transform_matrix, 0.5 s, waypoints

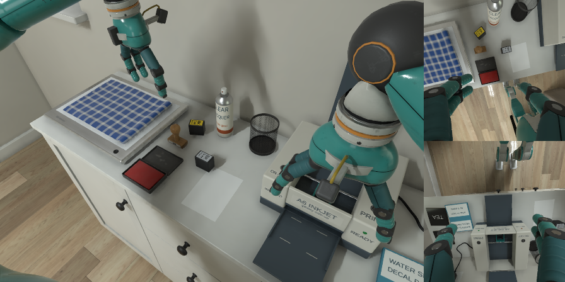R 440 -191 1073, 0 0 -100, 0 100 0, 126, tips 0 -75 146, 12 74 147, -12 74 147. L 522 237 1093, 6 -6 -100, -27 -96 4, 82, tips 0 54 146, 12 -46 147, -12 -46 147. Camera 179 -197 1422, 56 44 -70, 58 -81 -5
right matrix: -1.000 0.001 0.002 0.440 0.001 1.000 0.000 -0.191 -0.002 0.000 -1.000 1.073; gripper: 0.126; thumb: 0.000 -0.075 0.146; index: 0.012 0.074 0.147; middle: -0.012 0.074 0.147
left matrix: 0.960 -0.275 0.063 0.522 -0.271 -0.961 -0.059 0.237 0.076 0.040 -0.996 1.093; gripper: 0.082; thumb: 0.000 0.054 0.146; index: 0.012 -0.046 0.147; middle: -0.012 -0.046 0.147

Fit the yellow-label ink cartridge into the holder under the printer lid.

right matrix: -1.000 0.001 0.002 0.439 0.001 1.000 0.000 -0.191 -0.002 0.000 -1.000 1.073
left matrix: 0.812 -0.569 0.127 0.578 -0.552 -0.821 -0.146 0.259 0.188 0.048 -0.981 1.047; gripper: 0.056; thumb: 0.000 0.037 0.146; index: 0.012 -0.035 0.147; middle: -0.012 -0.035 0.147
